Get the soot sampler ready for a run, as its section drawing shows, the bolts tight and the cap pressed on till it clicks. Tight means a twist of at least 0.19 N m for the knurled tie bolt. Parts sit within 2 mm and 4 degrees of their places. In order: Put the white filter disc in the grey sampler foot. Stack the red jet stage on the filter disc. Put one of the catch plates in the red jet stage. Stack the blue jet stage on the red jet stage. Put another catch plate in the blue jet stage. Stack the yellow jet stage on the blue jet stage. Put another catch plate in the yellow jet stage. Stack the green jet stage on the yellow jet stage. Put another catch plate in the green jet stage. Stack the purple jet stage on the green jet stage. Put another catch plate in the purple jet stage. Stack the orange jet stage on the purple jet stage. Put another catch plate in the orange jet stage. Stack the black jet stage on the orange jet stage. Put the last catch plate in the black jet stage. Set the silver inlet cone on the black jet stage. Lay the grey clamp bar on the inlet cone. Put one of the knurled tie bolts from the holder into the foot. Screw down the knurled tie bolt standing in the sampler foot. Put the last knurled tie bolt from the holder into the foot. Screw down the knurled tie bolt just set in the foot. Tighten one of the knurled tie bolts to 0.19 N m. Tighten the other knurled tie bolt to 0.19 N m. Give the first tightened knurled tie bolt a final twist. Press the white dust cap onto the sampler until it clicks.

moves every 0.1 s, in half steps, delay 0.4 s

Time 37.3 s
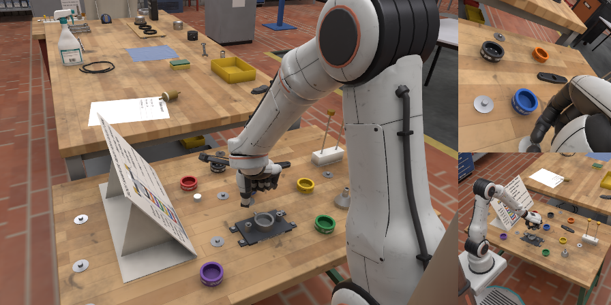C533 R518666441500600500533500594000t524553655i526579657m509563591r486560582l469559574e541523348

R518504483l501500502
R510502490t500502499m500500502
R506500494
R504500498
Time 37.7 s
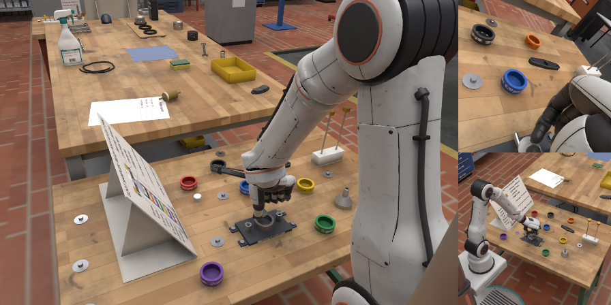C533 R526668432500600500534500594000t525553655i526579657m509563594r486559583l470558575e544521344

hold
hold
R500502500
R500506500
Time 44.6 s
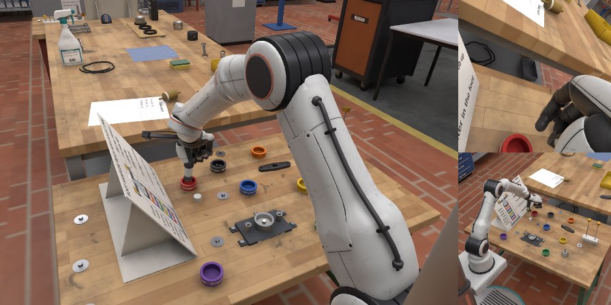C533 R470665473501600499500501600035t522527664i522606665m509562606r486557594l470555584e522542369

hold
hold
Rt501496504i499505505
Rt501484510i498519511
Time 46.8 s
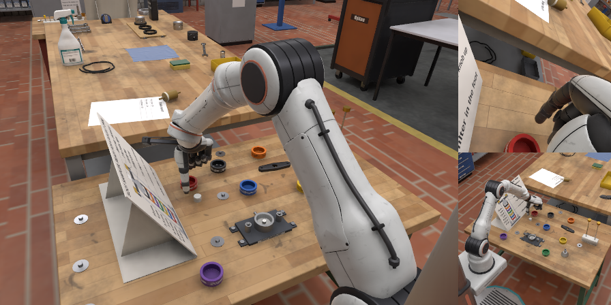C533 R469670474501600499500501600068t522505677i521627678m509562606r486557594l470555584e520545372

R502506499t500504500i500495500
Rt500501500i500499500
Rt500507500i500493500m501500498r500500498l500500499
Rt500501500i500499500m501500500r501500500l501500500
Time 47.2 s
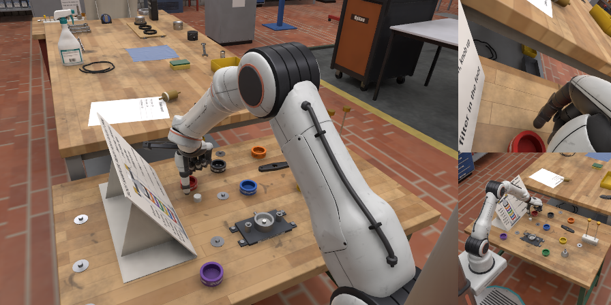C533 R469674474501600499500501600053t522515677i521618678m509562606r486557594l470555584e519547373

Rt500503500i500496500
Rt500501500i500498500r500500501
Rt500504500i500495500
Rt500505500i500495500
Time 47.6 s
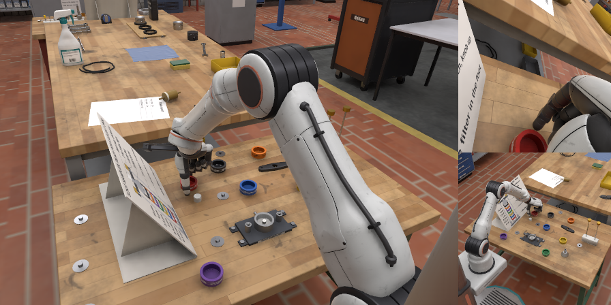C533 R469675474501600500500500600048t521518677i522614678m508562605r485557593l470555584e519547373

Rt500505500i500495500
Rt500505500i500495500
Rt500505500i500495500
Rt500505500i500499500
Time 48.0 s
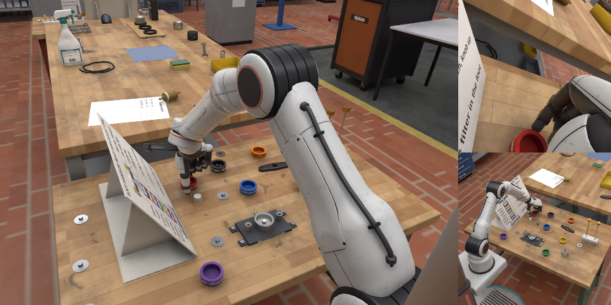C533 R469675474501600500500500600041t521522677i522608678m509562605r486557594l470555584e519547373

Rt500501500i500498500
Rt500505499i500494499m500500499r500500499l500500499
Rt501509498i501488498m500500495r500500496l500500497
Rt501512498i501486497l501500496
Rt501512498m500500495r500500496l501501496
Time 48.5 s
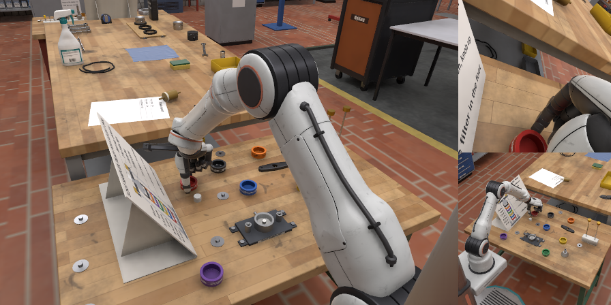C533 R469675474501600500500500600034t521528677i522604678m509562605r486557594l470555584e519547373

Rt501513498m500500495r500500496l501501496
Rr500500496
Ri502487498m500500496r500501496l500501497
R502496499m500500496r500501496l500501497
R502490499
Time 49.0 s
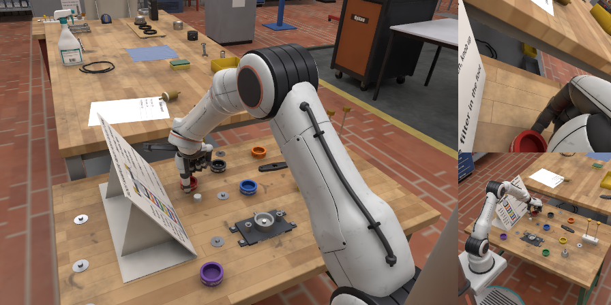C533 R469675474501600500500500600032t521529676i521602678m509562600r486557589l470556580e519547373

R502482499m500500496r500501496l500501497
R502470499501502502500
R503458496500504500500m500501497l500501498
R514448488500506500500m500502498r499502498l500501498
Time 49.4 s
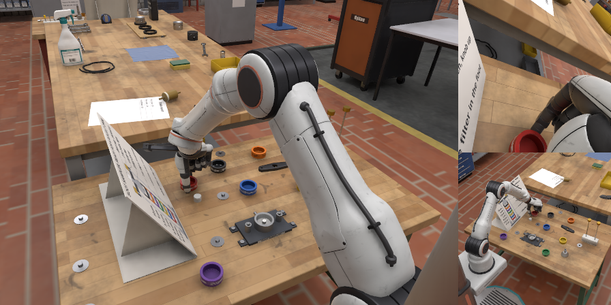C533 R469675474501600499500501600032t522529676i522602678m509562594r486558584l470557576e519547373

R529448477500508500500
R549462464500510500500
R563480454500512500500t500513498r500502499
R570492450499514498500
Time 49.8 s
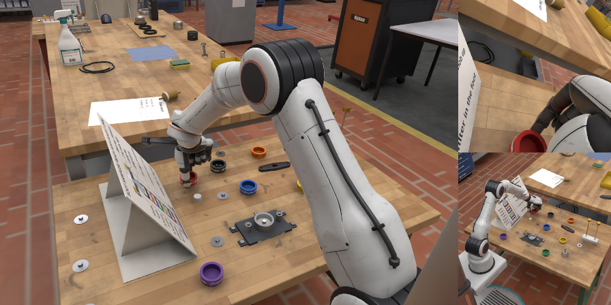C533 R469668474500600500502500600032t522528676i522602678m509562590r486558581l469559573e520545371

R572494449497514499500
R573496446497514499500
R575496445499512498500
R572496444499512498500
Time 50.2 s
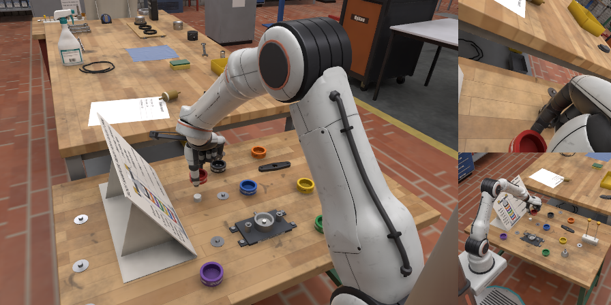C533 R480662466500600501510499600033t521528676i522602678m509564589r486561579l469559572e526536364

R572496444497514499500
R571496447497514499500
R571496447499512498500
R574498448499512498500
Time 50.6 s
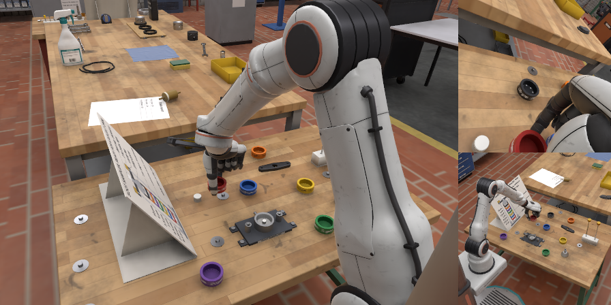C533 R495661454500600501519499598033t521528676i522602678m509564589r486561579l469559572e532529356

R574500448497512499500
R567506452497508499500
R560512455499504498500
R548516462
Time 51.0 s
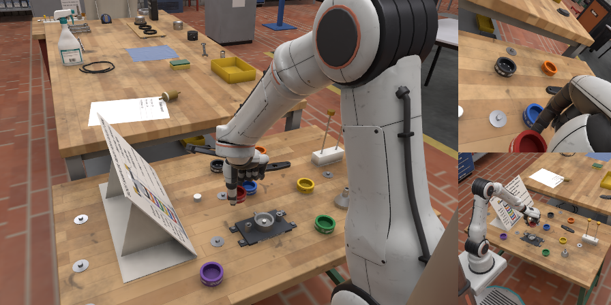C533 R510660443500600501529499596033t521528676i522602678m509564589r486561579l469559572e539523347

R538514470
R525508479
R514504488
hold
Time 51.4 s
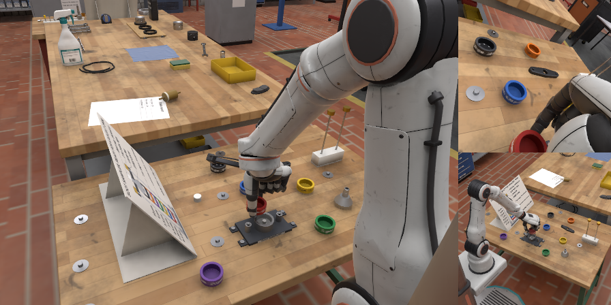C533 R523662433500600500533500594033t521528676i522602678m509564589r486561579l469559572e545520340

R502500499
R502500499499500498500
R502498499
hold
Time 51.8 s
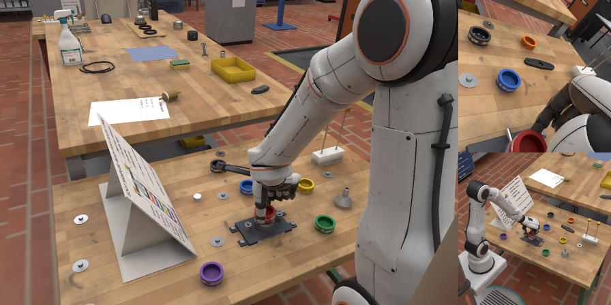C533 R528664429500600500533500594033t521528676i522602678m509564589r486561579l469559572e547519338

hold
R500502500
R500504500
R502506499
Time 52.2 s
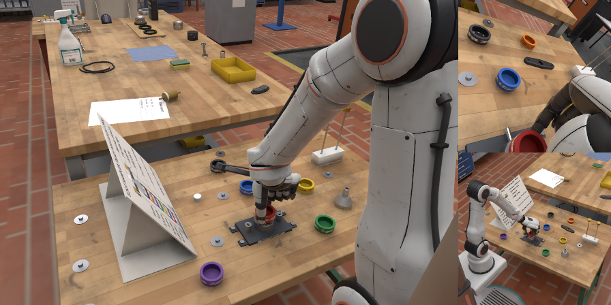C533 R528664429501600500534500594033t521528676i522602678m509564589r486561579l469559572e547519338

R502506499t502513498
R502506499
hold
R500500500
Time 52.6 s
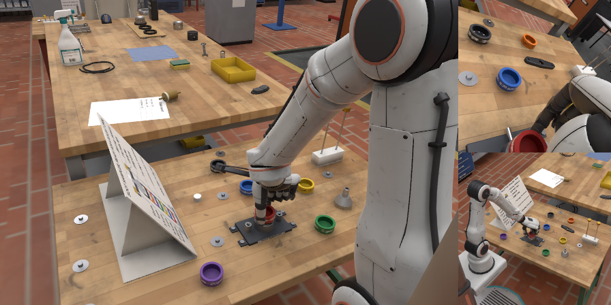C533 R528665430501600500534500594033t521528676i522602678m509564589r486561579l469559572e546519339

R502500499
R502502499
R502502499
hold
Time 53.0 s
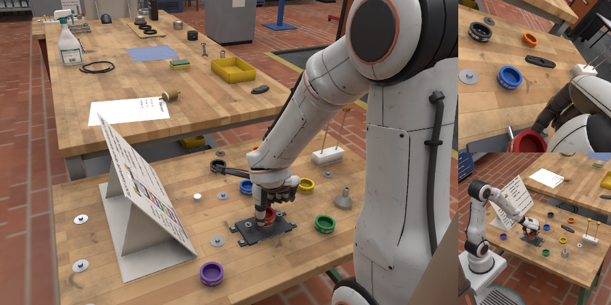C533 R528666430501600500534500594033t522528676i522602678m509564589r486561579l469559572e546520340

R500502500
hold
hold
hold
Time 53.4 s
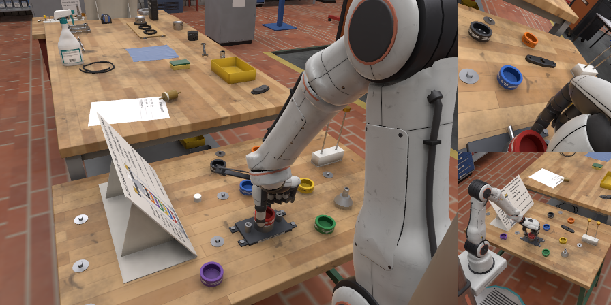C533 R528667430501600500534500594033t522528677i522602678m509564589r486561579l469559572e546520341

Rt500510498i500491498
Rt500503500i500497500
Rt500499500i500501500
Rt500499500i501501500
Rt500498500i500502500
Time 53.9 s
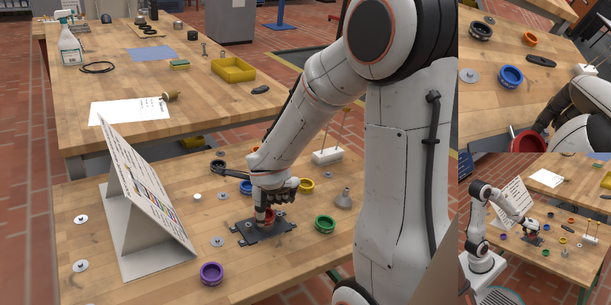C533 R528667430501600500534500594033t522528677i522602678m509564589r486561579l469559572e545520341

R502500499t500498500i500502500
Rt500495500i500507500m500499502r500499502l500499502
Rt500495500i500507500m500499508l501496504
Rt500497500m500499508r500497508l500499506
Rm500500509r500498505l502497506
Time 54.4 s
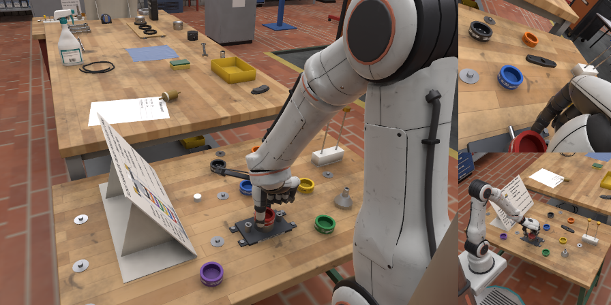C533 R528667430501600500534500594037t522526677i522604678m509564589r486561579l469559572e546520341

Rm500500508r500498509l501499507
Rm500499507r500499507l501499506
Rr500499506
Rl500500502
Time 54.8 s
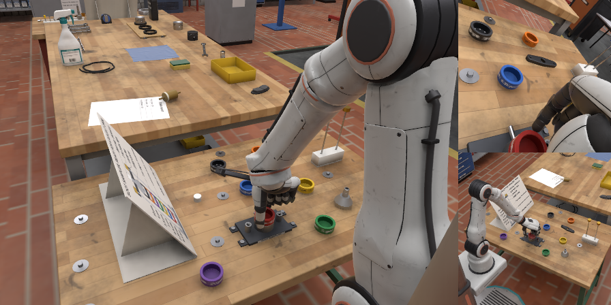C533 R528667430501600500534500594044t522521677i522611678m509562597r486559585l469557577e545520341

Rl500500501
R502496499
R502490499
R499480498
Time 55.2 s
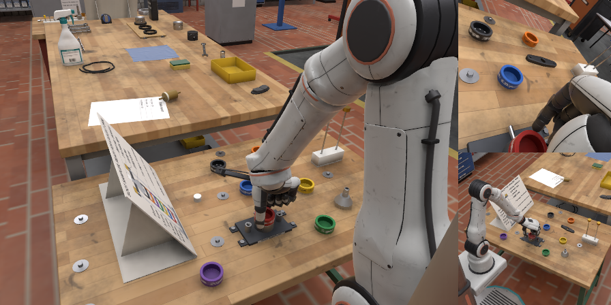C533 R528667430501600500534500594043t522521677i522611678m509561605r486557593l470555584e545520341

R499468498
R499460498
R502466499
R502478499
R502488499
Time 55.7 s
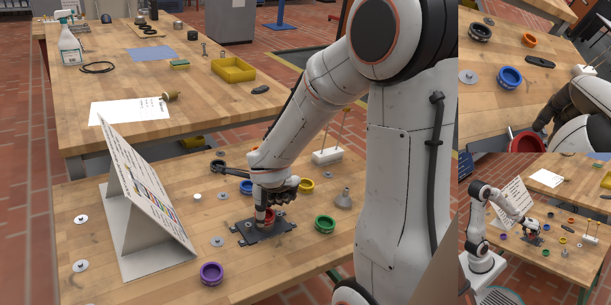C533 R528665430501600500534500594043t522521677i522611678m509561605r486557593l470555584e546519339

hold
hold
hold
R500498500t500499500i500502500
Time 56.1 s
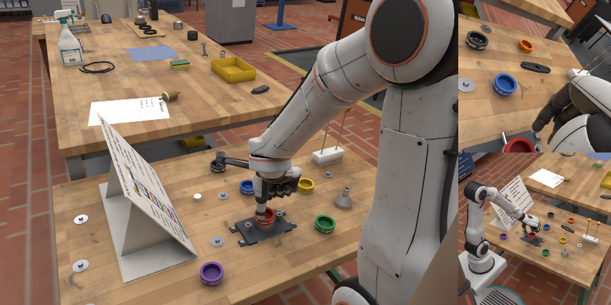C533 R528658430501600500533500594043t522521677i522611678m509561605r486557593l470555584e549518333

Rt499492502i499511502
Rt499479502i499524501
Rt500472500i500527499
Rt501476498i501524496
Rt501483497i501515497
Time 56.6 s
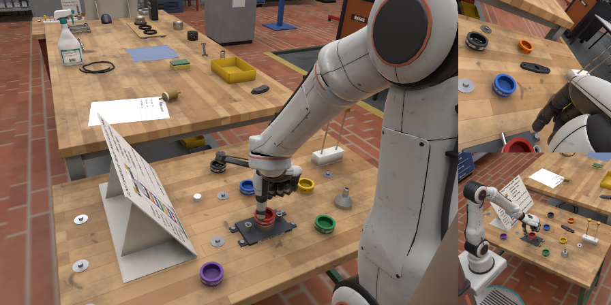C533 R528658430501600500533500594044t522521677i521612678m509561605r486557593l470555584e549518333

hold
hold
hold
hold
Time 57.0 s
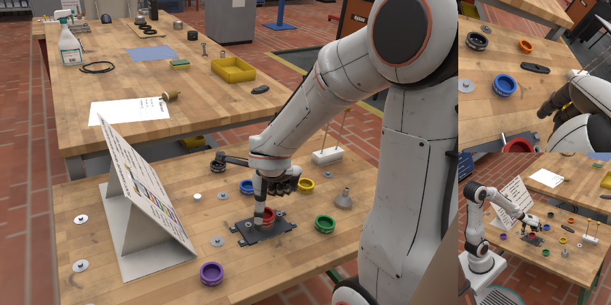C533 R528658430501600500534500594091t522490677i521644677m509561605r486557593l470555584e549518333

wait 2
R496498497500498500500t500505501i500494502
R487498493500496500500t500511501i500487502
R472496486500492500500t500515501i500483502
R462496480500488500500t500513500i500488500
R455500477501486502500t500512500i500490500
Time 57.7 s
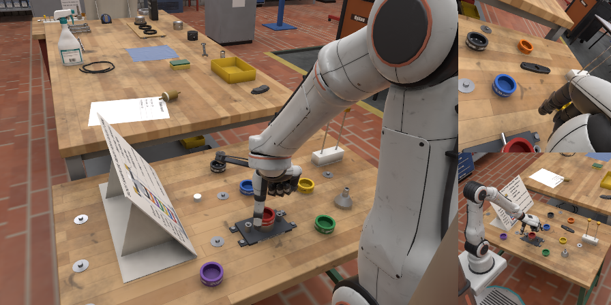C533 R528658430501600500533500594099t522485675i521649676m509561605r486557593l470555584e549518333

R450504475499484503500t499512500i500490500
R449508473498484501500t500513500i500489500
R448512476498486501500t500512500i500490500
R451516477498486501500t500509499i500490497
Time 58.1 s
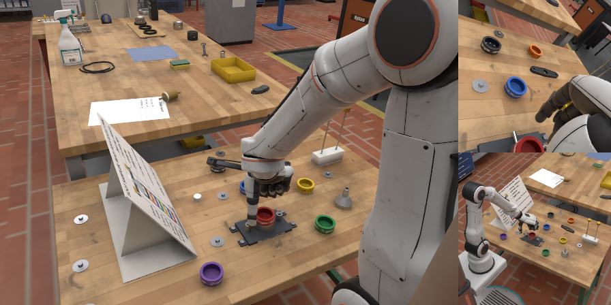C533 R521657426501600500527500596073t522502677i522630678m509561605r486557593l470555584e548517331

R451518477499486503500t500509494i500489490
R451520477501486502500t500509486i501488482
R452522476500488500500t501509484i502489482
R459530479498490501500t500503491i502490488
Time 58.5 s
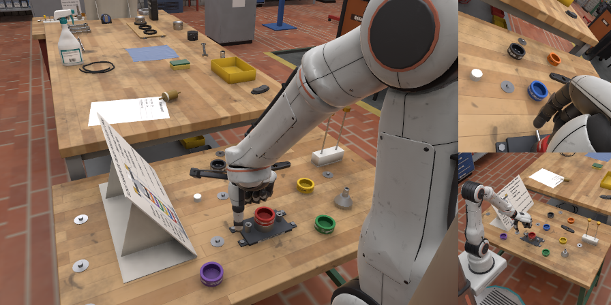C533 R510660421501600500516500599051t522517677i522617678m509561605r486557593l470555584e546517331

R466538484499490503500t501505491i501490496
R481546490t501509494i501490499
R495546496t502512494i501490500
R502534499t501509498i501495500
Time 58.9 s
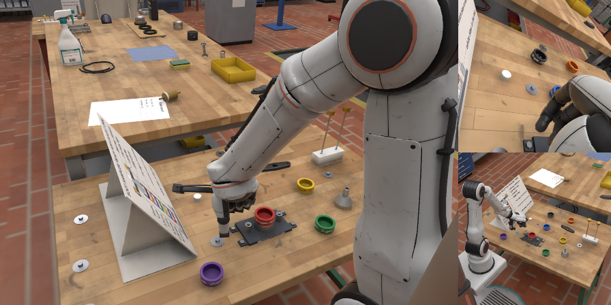C533 R499664416502600500507500600031t522529662i523601659m509561605r486557593l470555584e542519333

R502520499t501506499i501496500
R502506499t500506500i500498500
Rt500497499i500498499
Rt500500499i500495498m500500498r500500498l501500498
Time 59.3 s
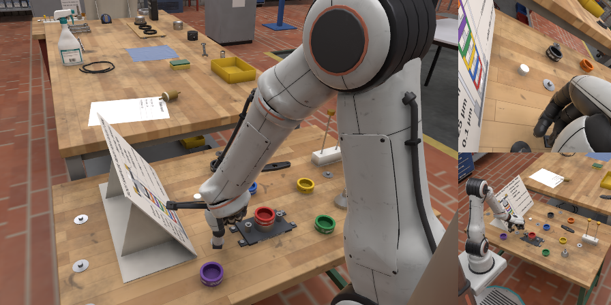C533 R496674414501600500503500600015t524539655i525589657m509561605r486557593l470555584e535522340

Rt500502500i500499500m499501501r500500501l500500501
Rt500506501l500500501
Rt500503500i500499500m500500501r500500501l500500501
R503502501t500502500i500501500m500500501
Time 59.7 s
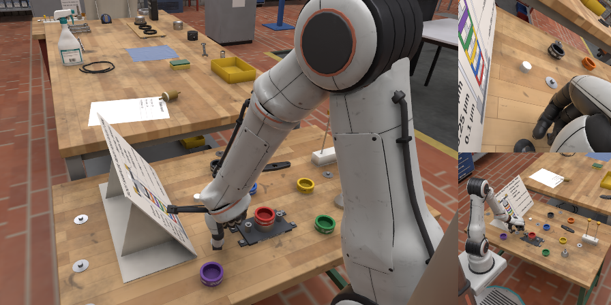C533 R495676414500600500503500600010t524542654i525586656m509561605r486557593l470555584e534523343

R503506501i500498499m501500500
R502510499i500501500m500500501
R502510499t500501500
R502510499
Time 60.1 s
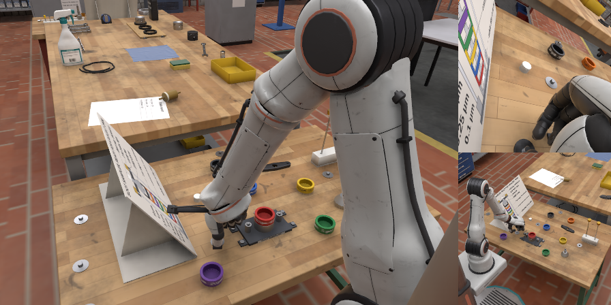C533 R495676414500600500503500600006t524546654i525585656m509562605r486557594l470555585e534523342

R502508499
R502508499
R502508499
R502506499
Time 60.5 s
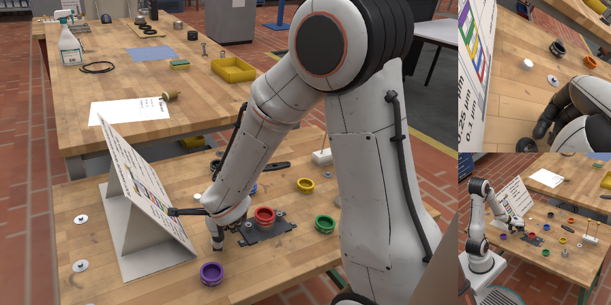C533 R496678414500600500503500600005t524547654i525586656m509561606r486557594l470555584e532524344

R503504501
R503502501
R502502499
hold
